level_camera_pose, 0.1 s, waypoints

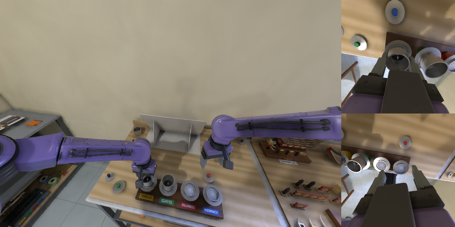R 178 470 291, 0 100 0, 98 0 18, 74. L -113 580 284, 0 100 1, 99 0 -16, 58. Base. Camera 716, 0 58 81, 100 0 0
R544618323500600500598500518074 L472645321500600501599500484058 B500500500

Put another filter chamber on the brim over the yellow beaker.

L472645321500600500598500483074
